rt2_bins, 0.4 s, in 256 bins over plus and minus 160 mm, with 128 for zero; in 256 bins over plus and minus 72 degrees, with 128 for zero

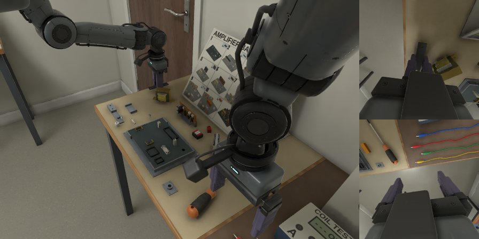R 273 -416 230, 0 0 -100, 0 -100 0, 94. L 509 293 32, 0 0 -100, -9 -100 0, 19. Base. Camera 47 -577 630, 43 65 -63, 84 -55 0

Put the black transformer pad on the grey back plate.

0 128 128 128 128 128 128 0 115 120 170 128 128 119 212 128 128 128
